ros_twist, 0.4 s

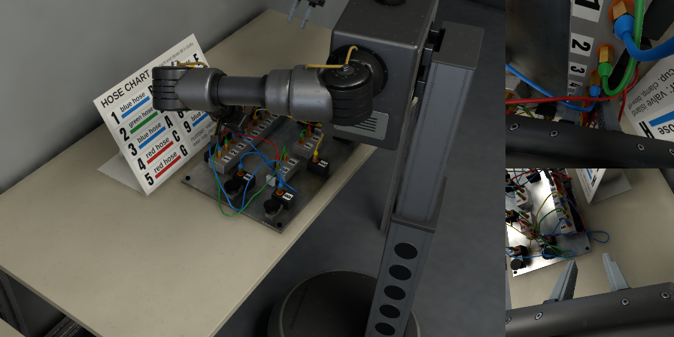R 384 -440 244, 20 54 -82, 94 -35 0, 40. L 426 -61 69, -12 -48 -87, 97 -24 0, 22. Base. Camera -114 1291 1232, 26 -70 -67, -93 -36 1

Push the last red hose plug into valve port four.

right_twist: {linear: {x: 0.000, y: 0.000, z: 0.000}, angular: {x: 0.00, y: 0.00, z: 0.00}}
right_gripper: {position: 0.040}
left_twist: {linear: {x: 0.012, y: 0.043, z: 0.130}, angular: {x: 0.00, y: 0.00, z: 0.00}}
left_gripper: {position: 0.022}
cmd_vel: {linear: {x: 0.000, y: 0.000}, angular: {z: 0.000}}
